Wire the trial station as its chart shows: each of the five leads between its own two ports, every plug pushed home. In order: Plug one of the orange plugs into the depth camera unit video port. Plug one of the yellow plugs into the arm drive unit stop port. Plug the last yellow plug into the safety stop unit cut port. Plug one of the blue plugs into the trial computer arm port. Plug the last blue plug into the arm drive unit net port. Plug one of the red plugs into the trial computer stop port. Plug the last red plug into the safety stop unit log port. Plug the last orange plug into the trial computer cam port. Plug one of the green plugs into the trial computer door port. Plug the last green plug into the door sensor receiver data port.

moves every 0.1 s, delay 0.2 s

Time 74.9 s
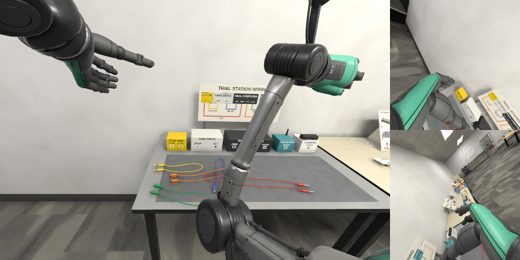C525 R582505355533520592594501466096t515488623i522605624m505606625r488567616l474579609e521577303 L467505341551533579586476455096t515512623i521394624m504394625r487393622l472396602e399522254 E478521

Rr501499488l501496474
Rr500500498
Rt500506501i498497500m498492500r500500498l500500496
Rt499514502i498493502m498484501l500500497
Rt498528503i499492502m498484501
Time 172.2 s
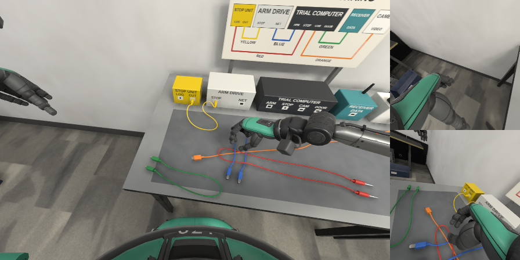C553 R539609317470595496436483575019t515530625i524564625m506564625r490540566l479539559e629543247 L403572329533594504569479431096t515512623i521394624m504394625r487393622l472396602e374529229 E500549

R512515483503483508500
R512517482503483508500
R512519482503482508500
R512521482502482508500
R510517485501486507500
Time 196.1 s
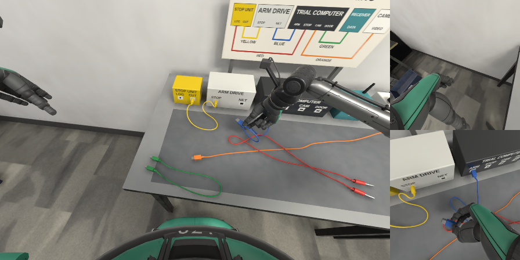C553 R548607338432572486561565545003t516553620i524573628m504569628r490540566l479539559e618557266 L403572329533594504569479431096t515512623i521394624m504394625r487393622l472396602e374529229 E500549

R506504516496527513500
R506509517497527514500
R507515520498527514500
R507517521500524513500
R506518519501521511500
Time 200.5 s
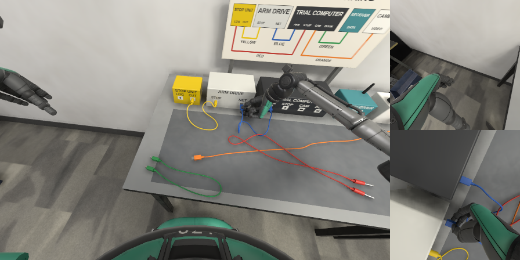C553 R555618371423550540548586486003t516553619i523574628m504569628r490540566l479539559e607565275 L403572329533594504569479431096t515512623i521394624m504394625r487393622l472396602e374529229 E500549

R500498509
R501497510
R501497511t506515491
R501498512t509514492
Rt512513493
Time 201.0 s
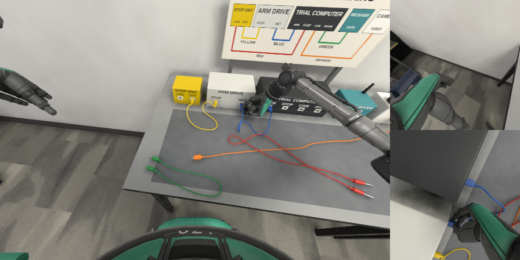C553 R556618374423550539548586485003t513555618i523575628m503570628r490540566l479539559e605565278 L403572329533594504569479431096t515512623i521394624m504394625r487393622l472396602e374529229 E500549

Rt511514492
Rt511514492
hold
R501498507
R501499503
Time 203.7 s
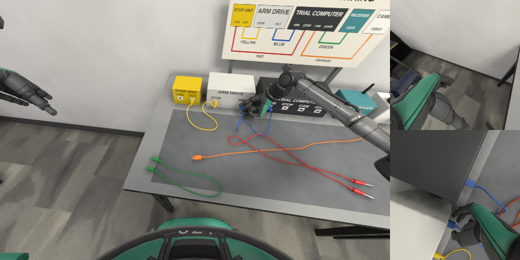C553 R556618374423549540548587486029t509540623i525586628m504583627r490540566l479539559e606565277 L403572329533594504569479431096t515512623i521394624m504394625r487393622l472396602e374529229 E500549

hold
Ri499497499
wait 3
Lr500502500
Li501500500m501500500r500520501l501508504
Li502500500m502500500r501551487l503537506
Li502500500r502562457l507561486
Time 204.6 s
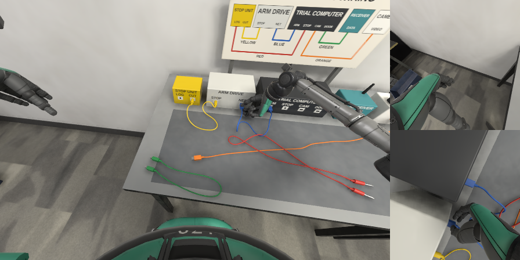C553 R556618374423549540548587486019t517549621i521582626m504583625r490540566l479539559e606565277 L403572329533594504569479431096t515512623i521394624m504394625r487394622l472396602e374529229 E500549

Lr502542447l506553460
Lr502515463l505526456
Lr501501487l501504474
Lr500500498l500500492
R500499499 Lr500500498l500500498
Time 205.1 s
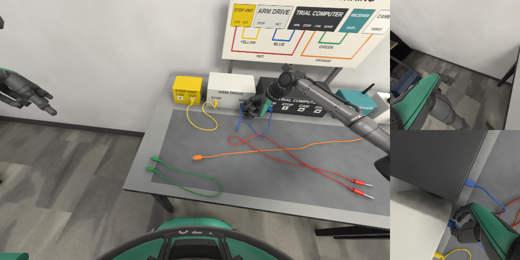C553 R556618374423549540548587486019t517549621i521582626m504583625r490540566l479539559e606565277 L403572329533594504569479431096t515512623i523394624m506394625r490460571l479462571e374529229 E500549

R502495497 Lr500500498l500500498
R505490493 Lr500500498
R508485488 Lr500500498l500500498
R510480483500499499500 Ll500500498
R514474478499495496500 Lr500499499
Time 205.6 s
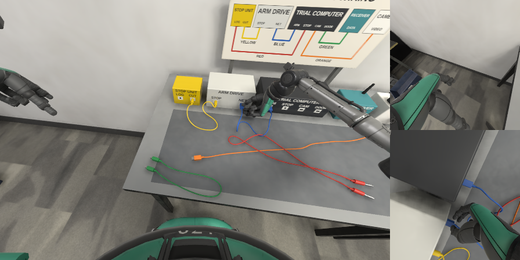C553 R557616372423549540548586486019t517549621i521582626m504583625r490540566l479539559e608564275 L403572329533594504569479431096t515512623i523394624m506394625r490461568l479461562e374529229 E500549

R518471474498491493500
R523471474499485488500
R527472475499479483500
R529473476500477481500
R529473477502477481500
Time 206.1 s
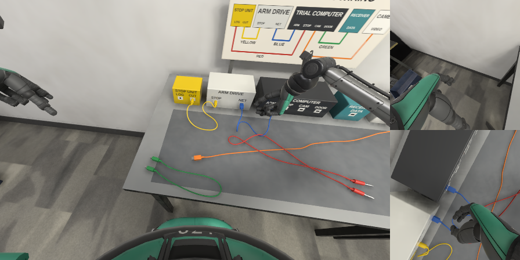C553 R565603360424558530559580492019t517549621i521582626m504583625r490540566l479539559e617556268 L403572329533594504569479431096t515512623i523394624m506394625r490460566l479461560e374529229 E500549

R530473477504477482500
R530474476505477482500
R531474475507477482500
R531474474509477484500
R531473473510478486500
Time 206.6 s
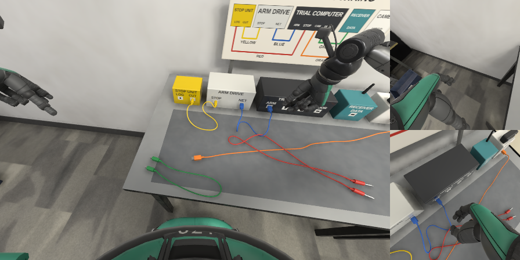C553 R582590346442582505580555525019t517549621i521582626m504583625r490540566l479539559e625545259 L403572329533594504569479431096t515512623i523394624m506394625r490460566l479461560e374529229 E500549

R531474473510479487500
R528477476509483490500
R522482481506488494500
R515488487504493497500
R509493493502497498500
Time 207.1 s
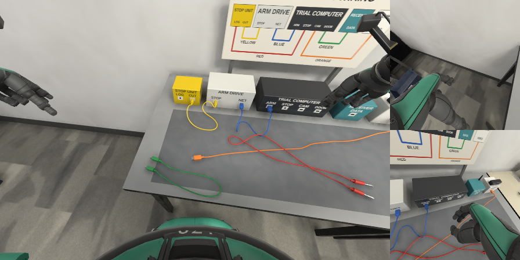C553 R599577332464593503573526563019t517549621i521582626m504583625r490540566l479539559e631528235 L403572329533594504569479431096t515512623i523394624m506394625r490460566l479461560e374529229 E500549

R504497498501499499500
R501499500
hold
hold
hold
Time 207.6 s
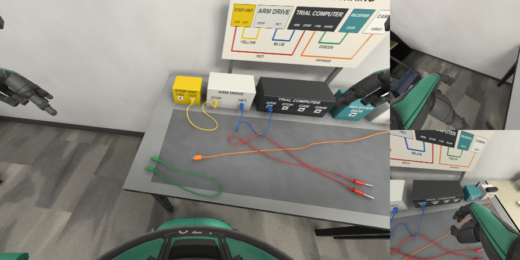C553 R604573328468594505570520569019t517549621i521582626m504583625r490540566l479539559e630522227 L403572329533594504569479431096t515512623i523394624m506394625r490460566l479461560e374529229 E500549

hold
R500499501
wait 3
L501500500
L505501502501500497500
L513503505501499493500
L522504507502497488500
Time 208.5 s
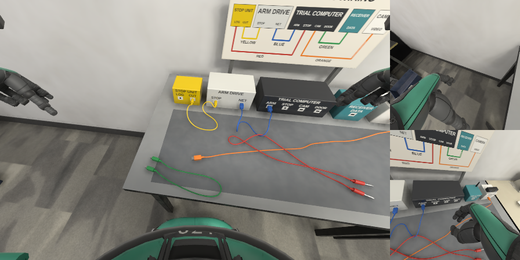C553 R604573329468594505570520569019t517549621i521582626m504583625r490540566l479539559e630523227 L403572329533594504569479431096t515512623i523394624m506394625r490460566l479461560e374529229 E500549

L531505510503496483500
L540505512502495478500
L547503513501493473500
L553501514500490467500
L558498514498487462500
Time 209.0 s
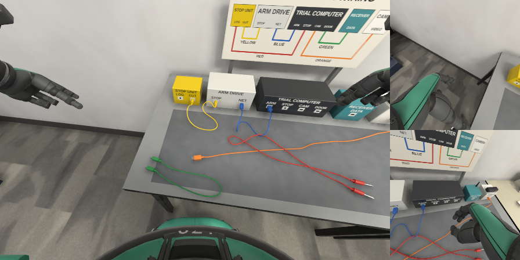C553 R604573329468594505570520569019t517549621i521582626m504583625r490540566l479539559e630523227 L420574334559580510564461434096t515512623i523394624m506394625r490460566l479461560e374530233 E500549

L560493514495484457500
L559489515490481453500
L555487516485478450500
L548486518480476447500
L539488520475473445500
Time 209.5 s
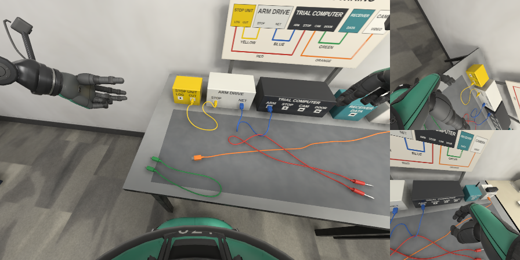C553 R604573329468594505570520569019t517549621i521582626m504583625r490540566l479539559e630523227 L453568343594520528531416457096t515512623i523394624m506394625r490460566l479461560e374533242 E500549

L528494522469471443500
L518503523465469443500
L513510523461469443500
L519510520461471443500
L526511514462473444500
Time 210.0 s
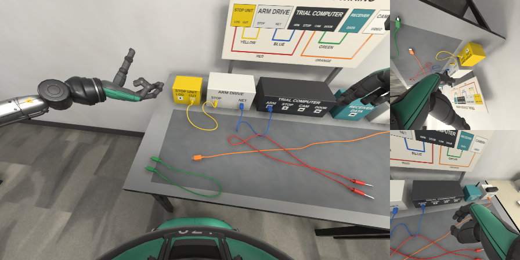C553 R604573329468594505570520569019t517549621i521582626m504583625r490540566l479539559e630523227 L468564356553467578445417502096t515512623i523394624m506394625r490460566l479461560e377540253 E500549

L530515507461475445500e518523530
L531521499460475446500e520524528
L531527492460475449500e522524526
L531531484460475453500e524523524
L531534476461475458500e525523521
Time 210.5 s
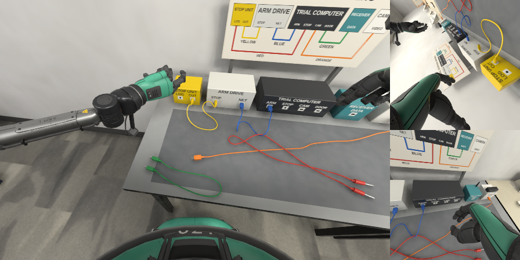C553 R604573328468594505570520569019t517549621i521582626m504583625r490540566l479539559e630523227 L480574361493518598401507492096t515512623i523394624m506394625r490460566l479461560e386550268 E500549

L531535469462476463500e526522519
L529533464464476468500e525520516
L527529460466477474500e525519514
L524524458469478479500e525517512
L521521458472479484500e524516510
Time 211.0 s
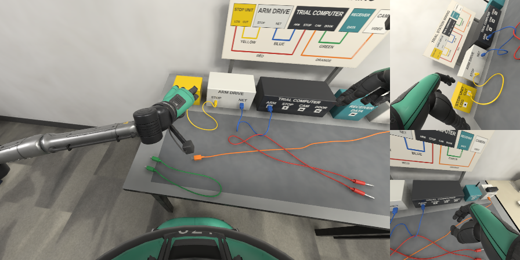C553 R604573328468594505570520569019t517549621i521582626m504583625r490540566l479539559e630523227 L495595345493583555439540432096t515512623i523394624m506394625r490460566l479461560e399562279 E500549

L518516461475481488500e522514508
L514512464479484492500e519511506
L511509468483487494500e516509505
L508506473486489496500e514508504
L506503480489492498500e512506503
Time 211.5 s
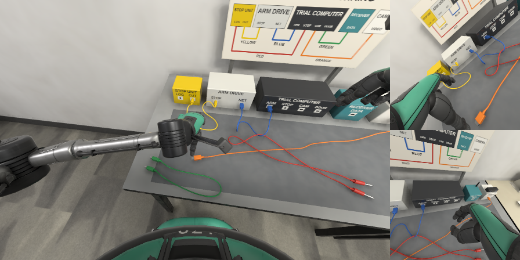C553 R604573329468594505570520569019t517549621i521582626m504583625r490540566l479539559e630523227 L505606322505599511476512404096t515512623i523394624m506394625r490460566l479461560e411571284 E500549

L505499487493495498500e509503502
L504499493497497499500
L501500497499499500500
hold
hold
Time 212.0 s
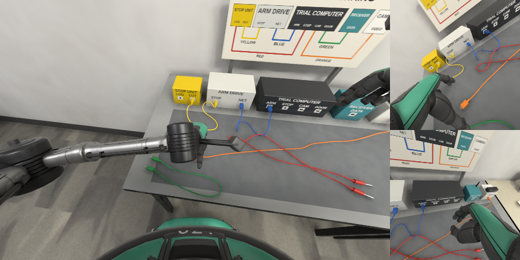C553 R604573329468594505570520569019t517549621i521582626m504583625r490540566l479539559e630522227 L508607313508600498488499401096t515512623i523394624m506394625r490460566l479461560e416573285 E500549

Li500502501
L500505500t500494501i500509501m500506500
L500510500t500489501i500514501m500512500
L500508500t500489501i501512500m500512500
Lt500488500i501510500m500512500
Lt500488500i500511500m500512500
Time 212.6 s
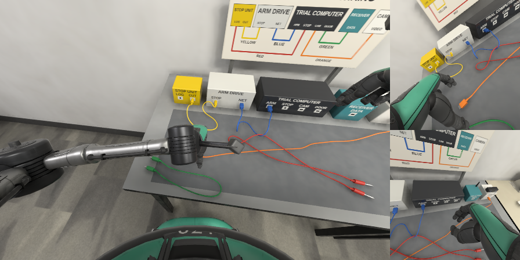C553 R604573329468594505570520569019t517549621i521582626m504583625r490540566l479539559e630522227 L508609313508600498487499401084t515504624i523406626m506403625r490460566l479461560e416574284 E500549

Lt500488500i500512500m500512500
Lt500487500i500511500m500512500
Lt500489500i500512500m500512500
Lt500490500i500508500m500512500 B500498498
Lt500491500i500506500m500505500 B500492495
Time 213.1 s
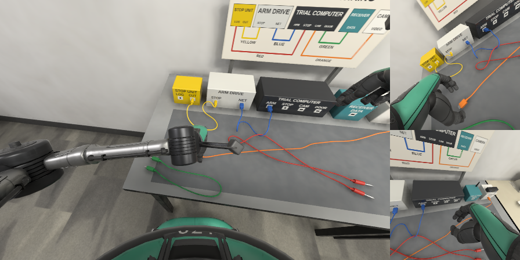C553 R604573329468594505570520569019t517549621i521582626m504583625r490540566l479539559e630522227 L508610313508600498487499401048t515486624i524423626m506421625r490460566l479461560e416574284 E500549

Lt500497500i500504500m500505500 B500485491
Lt500497500 B500478486
Lt500499500m500502500 B500471482
Lt500493499i500504499m500503499r500500498l500499498 B500464478
Lt500498500i500499500m501501500r500500499l500500499 B500459474
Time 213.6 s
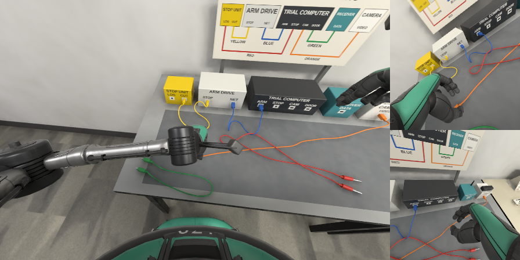C553 R604573329468595505570520569019t517549621i521582626m504583625r490540566l479539559e629522228 L508610313509600498487499401030t515477624i524432626m506431625r490460566l479461560e414574283 E500549

Li500499500r500500501 B499454471
Lr500500501 B499450469
B499447467
B499445465
B498444464
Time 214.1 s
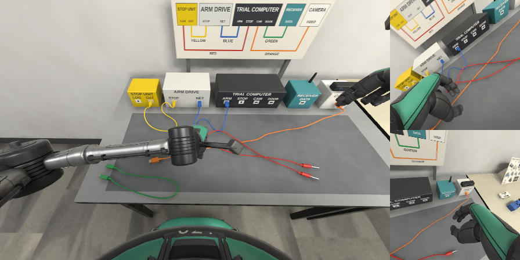C553 R604573329468595505570520569019t517549621i521582626m504583625r490540566l479539559e628522229 L508610313509600498487499401027t515474624i524432625m507433625r490460566l478461559e413574283 E500549

B498444464
B499444465
B499446466
B499449467
B499452470
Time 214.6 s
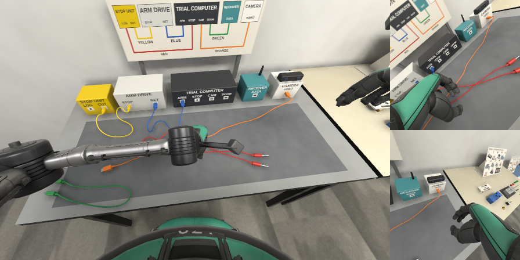C553 R604573329468594505570520569019t517549621i521582626m504583625r490540566l479539559e627522229 L508610313508600498487499401027t515474624i524432625m507433625r490460566l478461559e412574283 E500549

B499456473
B499462476
B500468479
B500474484
B500481488
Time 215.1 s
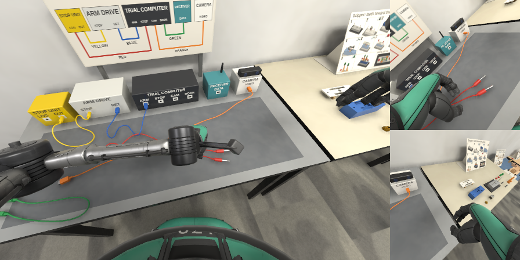C553 R604573329467594505570521569019t517549621i521582626m504583625r490540566l479539559e628522228 L508610313508600498487499401027t515474624i524432625m507433625r490460566l478461559e413574283 E500549

B500489493
hold
hold
hold
hold
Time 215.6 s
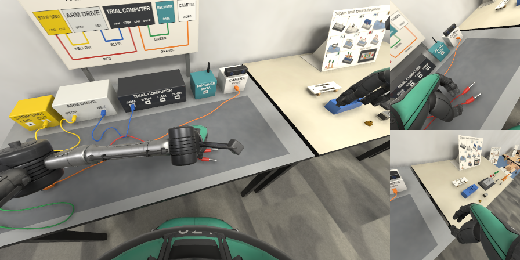C553 R604573329467594505570521569019t517549621i521582626m504583625r490540566l479539559e630522227 L508610313508600498487499401027t515474624i524432625m507433625r490460566l478461559e415574284 E500549

hold
hold
hold
hold
L499509502
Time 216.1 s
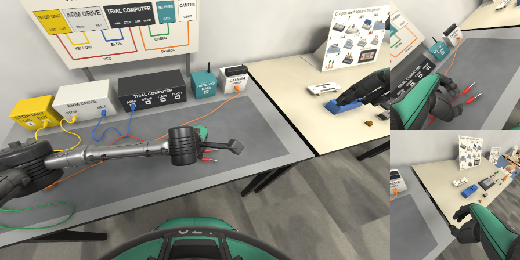C553 R604573329468594505570520569019t517549621i521582626m504583625r490540566l479539559e630522227 L508610313508600498487499401027t515474624i524432625m507433625r490460566l478461559e416574284 E500549

L499519504
L498520504500499500500
L498516503
L499512502
L499509502
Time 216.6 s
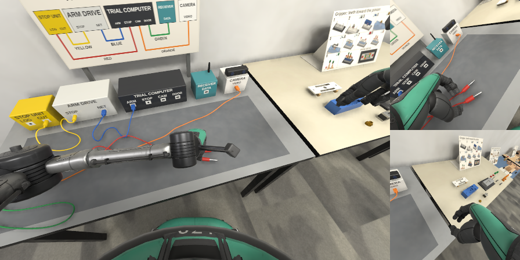C553 R604573329468594505570520569019t517549621i521582626m504583625r490540566l479539559e630522227 L508616315508600498488499401027t515474624i524432625m507433625r490460566l478461559e415576282 E500549

L499505501
hold
hold
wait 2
L503506499
L506513499
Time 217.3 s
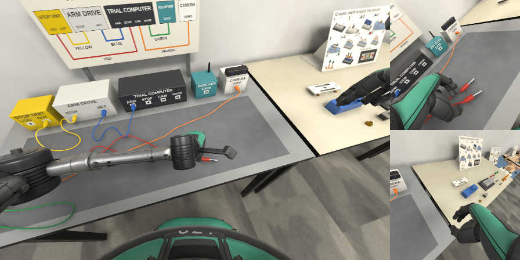C553 R604573329468594505570520569019t517549621i521582626m504583625r490540566l479539559e630522227 L507620315508600498488499401027t515474624i524432625m507433625r490460566l478461559e415577281 E500549

L507515499
L507514499
L504512499e504502500
L501509499500499500500e501500500
L499504501
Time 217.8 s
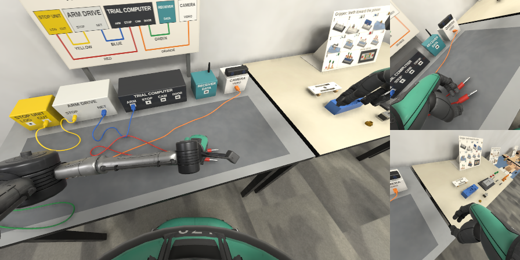C553 R604573329468594505570520569019t517549621i521582626m504583625r490540566l479539559e630522227 L510626315508600498488499401027t515474624i524432625m507433625r490460566l478461559e418580280 E500549

L500502500
Lm499499500
hold
Lm499498501
hold
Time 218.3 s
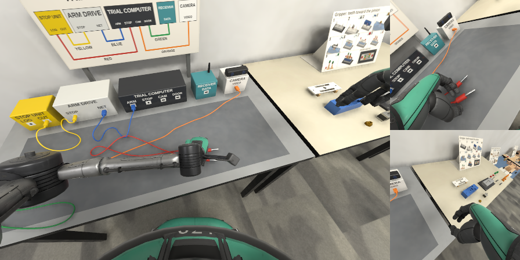C553 R604573329468594505570520569019t517549621i521582626m504583625r490540566l479539559e630523228 L511628315508600498489499401026t515474624i524433625m507433625r490460566l478461559e418580280 E500549

hold
Lt500495500i500505500m500503501
L500502499
Lt500495500i500505500m500504500
Lt500495500i500505500m500505500
